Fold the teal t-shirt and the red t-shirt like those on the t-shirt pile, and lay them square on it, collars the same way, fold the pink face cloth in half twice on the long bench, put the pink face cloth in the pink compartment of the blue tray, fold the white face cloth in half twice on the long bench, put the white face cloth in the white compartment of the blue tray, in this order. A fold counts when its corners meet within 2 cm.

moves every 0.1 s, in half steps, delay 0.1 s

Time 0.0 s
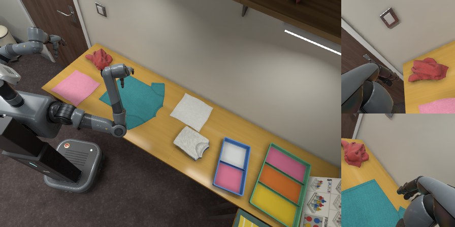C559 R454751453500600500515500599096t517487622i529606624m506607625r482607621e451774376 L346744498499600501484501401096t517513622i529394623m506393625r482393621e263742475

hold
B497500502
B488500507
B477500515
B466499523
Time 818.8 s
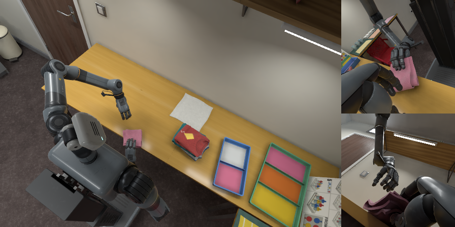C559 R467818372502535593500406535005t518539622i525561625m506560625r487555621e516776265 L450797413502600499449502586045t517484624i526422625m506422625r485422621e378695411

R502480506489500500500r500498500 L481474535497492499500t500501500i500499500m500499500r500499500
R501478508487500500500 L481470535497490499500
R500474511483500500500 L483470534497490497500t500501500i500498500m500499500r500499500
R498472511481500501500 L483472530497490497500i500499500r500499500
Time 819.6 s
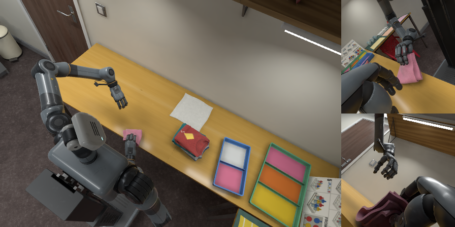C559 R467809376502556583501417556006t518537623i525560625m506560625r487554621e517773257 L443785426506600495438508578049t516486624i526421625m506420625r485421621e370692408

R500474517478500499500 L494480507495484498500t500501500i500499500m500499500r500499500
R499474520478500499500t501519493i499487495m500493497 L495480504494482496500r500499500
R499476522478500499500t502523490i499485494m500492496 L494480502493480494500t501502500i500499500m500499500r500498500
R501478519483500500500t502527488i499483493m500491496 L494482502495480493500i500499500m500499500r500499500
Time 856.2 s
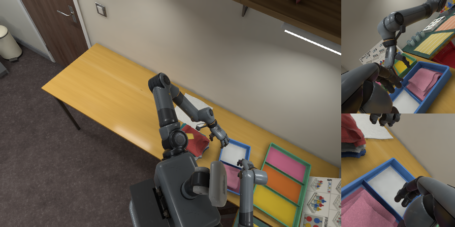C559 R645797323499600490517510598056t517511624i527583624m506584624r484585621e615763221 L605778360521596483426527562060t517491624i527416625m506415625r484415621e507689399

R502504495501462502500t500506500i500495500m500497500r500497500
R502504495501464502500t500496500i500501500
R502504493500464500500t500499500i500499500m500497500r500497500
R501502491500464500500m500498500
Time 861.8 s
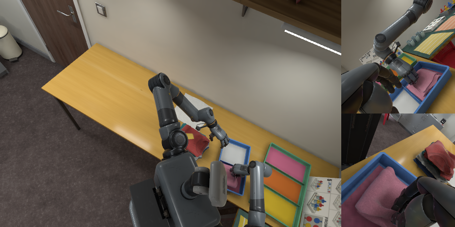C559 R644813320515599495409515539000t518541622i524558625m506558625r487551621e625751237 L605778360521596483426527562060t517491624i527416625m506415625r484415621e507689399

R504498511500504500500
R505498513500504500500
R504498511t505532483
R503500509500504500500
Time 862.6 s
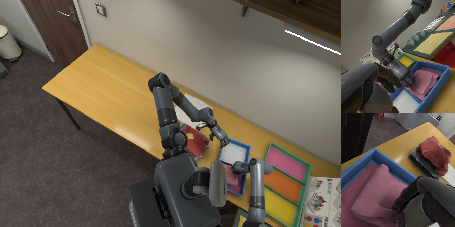C559 R645813324514599494411515543000t518542622i524558625m506558625r487551621e625750240 L605778360521596483426527562060t517491624i527416625m506415625r484415621e507689399

hold
R501498502
R501498504500502500500
R502500506
R501502508500504500500
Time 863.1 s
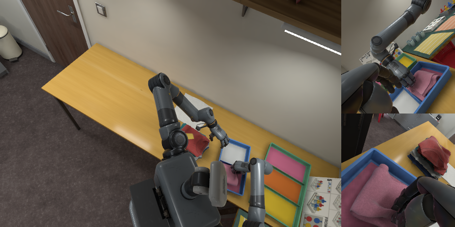C559 R646813325514599494411515544000t518542622i524558625m506558625r487551621e625750241 L605778360521596483426527562060t517491624i527416625m506415625r484415621e507689399

R501500508
R502498506499504498500
R501500504
R501500504
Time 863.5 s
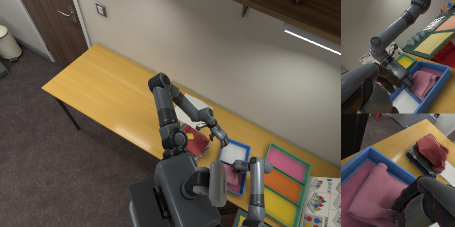C559 R646813326514599493413516546000t517542622i524558625m506558625r487551621e625750242 L605778360521596483426527562060t517491624i527416625m506415625r484415621e507689399

hold
hold
hold
R502502499t504529485i498479491m500488495r500501500
R504502499t502516493i499487495m500493497r500504500
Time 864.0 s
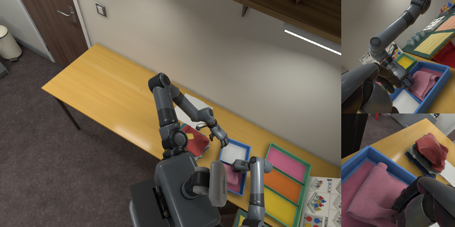C559 R646813327514599493413516546000t517542622i524558625m506558625r487551621e625750243 L605778360521596483426527562060t517491624i527416625m506415625r484415621e507689399

R506500498t500498500i500499499m500500499r499508500
R505500496t499493502i500501500m500501500
R507500495t499488502i501506500m500506500r499509500
R508500497t499491502i500504500m500503500r500504500
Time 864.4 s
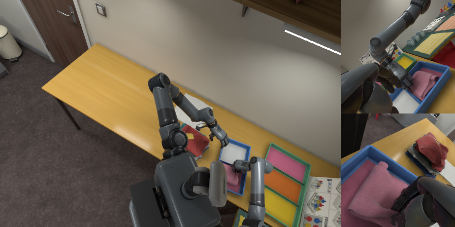C559 R647813326514599493413516546004t517538623i525558625m506559625r487557621e625750243 L605778360521596483426527562060t517491624i527416625m506415625r484415621e507689399

R506500498t500491500i501507500m500506500r499507500
R505500496499500498500t500499500i500501500m500501500r500502500
R505498496t500496500i500505500m500505500r499506500
R503496497t500499500i500501500m500501500r500502500
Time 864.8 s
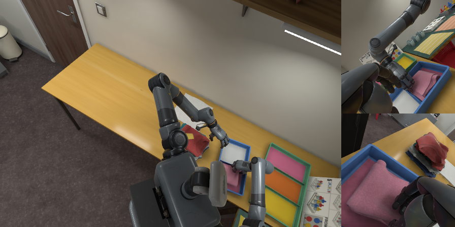C559 R648813326515599493413516546020t516528624i525565625m506565625r486564621e625749243 L605778360521596483426527562060t517491624i527416625m506415625r484415621e507689399

R501494497500502500500t500495500i500505500m500505500r500505500
R499490498t500499500i500501500m500501500r500501500
R499484496500504500500t500496500i500504500m500504500r500504500
R498478494501506502500t500499500i500501500m500501500r500501500
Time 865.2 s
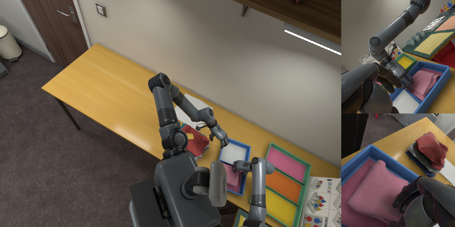C559 R649812325515599493413517547027t516525624i525568625m506568625r485569621e626749242 L605778360521596483426527562060t517491624i527416625m506415625r484415621e507689399

R497474492501508502500t500497500i500503500m500503500r500503500
R498470494501510502500t500499500i500501500m500501500r500501500
R501472496501512504500t501497500i500503500m500503500r500503500
R499474498501512504500t501499500i500501500m500501500r500501500
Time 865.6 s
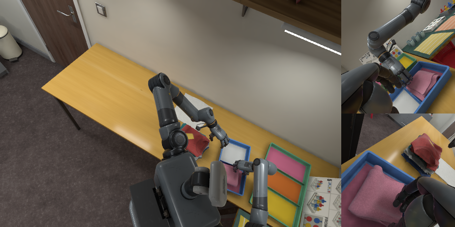C559 R648807324514599492416516552031t516523624i526571625m506571625r485571621e627749238 L605778360521596483426527562060t517491624i527416625m506415625r484415621e507689399

R500478500501514502500t500497500i500502500m500502500r500502500
R499482503501516502500t500499500
R501486502501520502500t500497500i500503500m500503500r500503500
R501486502503524501500t500499500i500501500m500501500r500501500e501502480
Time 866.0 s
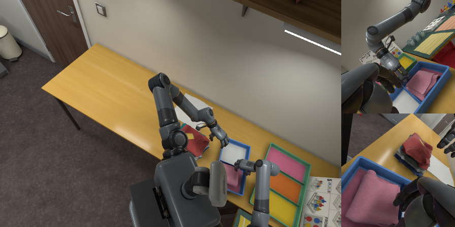C559 R648802324511599492422514560036t517521624i526573625m506573625r485573621e627749236 L605778360521596483426527562060t517491624i527416625m506415625r484415621e507689399

R501488502503530501500t500497500i500503500m500503500r500503500
R498488501503532501500t500499500i500501500m500501500r500501500
R496488501503534501500t500497500i500503500m500503500r500503500
R496490501501534502500t500499500i500501500m500501500r500501500
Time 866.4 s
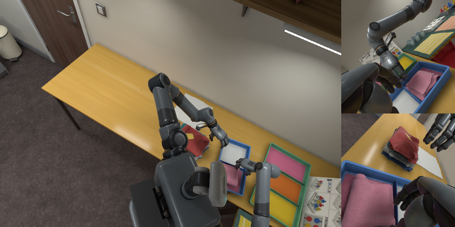C559 R648799324508599491436512576041t517518624i526575625m506576625r485576621e626750231 L605778360521596483426527562060t517491624i527416625m506415625r484415621e507689399

R496492501501536502500t500496500i500503500m500503500r500503500
R498492501503536501500t500498500i500501500m500501500r500501500
R498492501503534501500t500497500i500503500m500503500r500503500
R498492501503534501500i500501500m500501500r500501500
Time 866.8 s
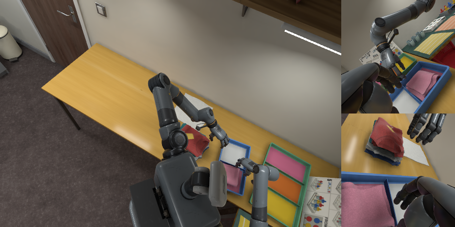C559 R647797324505599491458511590046t517516624i526578625m506578625r485578621e624753226 L605778360521596483426527562060t517491624i527416625m506415625r484415621e507689399

R497494503502536499500t500497500i500503500m500503500r500503500
R497496503502536499500
R497496503502534499500t500497500i500503500m500503500r500503500
R497494503502534499500
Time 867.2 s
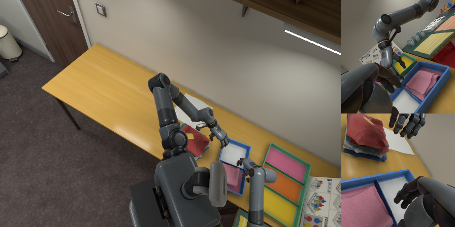C559 R647796325502600491483509598051t517513624i527580625m506581625r484581621e621756223 L605778360521596483426527562060t517491624i527416625m506415625r484415621e507689399

R497494503502536499500t500498500i500502500m500502500r500502500
R496496501502536499500t500498500i500502500m500502500r500502500
R496498501500532500500
R497496503500530500500t500498500i500502500m500502500r500502500
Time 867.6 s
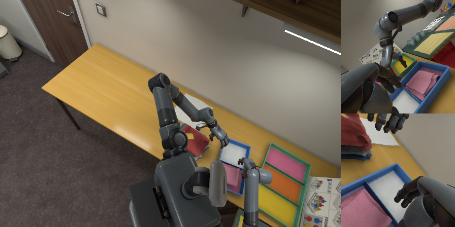C559 R646794325500600492510508599056t517511624i527583625m506583625r484583621e618760221 L605778360521596483426527562060t517491624i527416625m506415625r484415621e507689399

R497496503502528499500
R499498503502522499500
R498498501500516500500
R498498501500510500500
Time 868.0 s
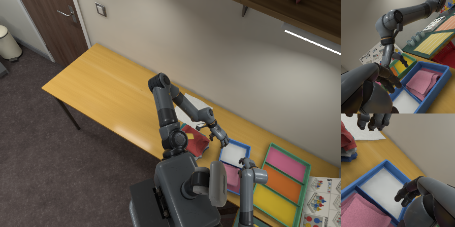C559 R646794326498600493530507595059t516509624i527584625m506585625r484585621e615763222 L605778360521596483426527562060t517491624i527416625m506415625r484415621e507689399

hold
hold
hold
R496502501502500499500m500499500r500499500
R491506503504500499500t501507499i500496499m500497499r500497500
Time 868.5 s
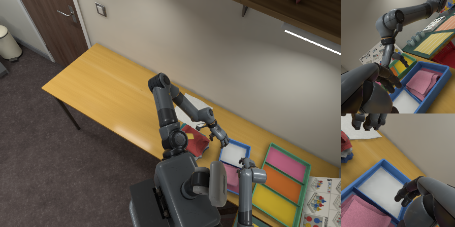C559 R645794326498600493534507594059t516509624i527585625m506585625r484585621e614763222 L605778360521596483426527562060t517491624i527416625m506415625r484415621e507689399

R481510505508500497500t500503500i500497500
R473514508509500497500t501509499i500495500m500496499r501494500
R466520511511500496500t500501500i500498500m500498500r500498500
R462524514513500495500t500504500i500495500m500496501r500495500
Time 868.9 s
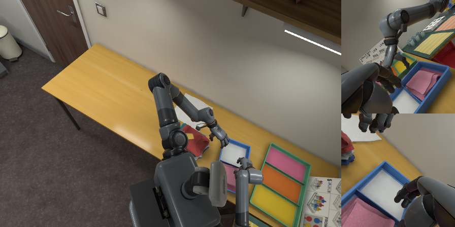C559 R642796327500600498534502594051t517514624i527581625m506582624r484581621e611766221 L605778360521596483426527562060t517491624i527416625m506415625r484415621e507689399

R464526513513500495500t500503500i500495500m500496501r500495500
R466526512513500495500i500495500m500495500r500495500
R468526512513500495500t500504500i500495500m500494500r500495500
R469528509511500496500i500495500m500494500r500495500
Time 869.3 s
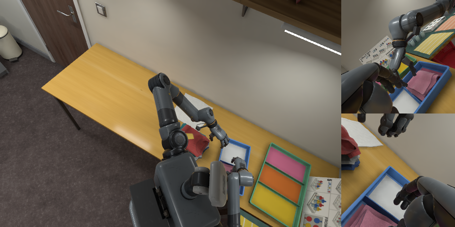C559 R635801330503600508534492594041t517518624i526575625m506577625r485575621e604770218 L605778360521596483426527562060t517491624i527416625m506415625r484415621e507689399

R477526506508500497500t500503500
R484524504506500498500t500505499i500497499m500498499
R492522503t501515497i499492498m500496498
R496524499t499500500i500499500m500499500
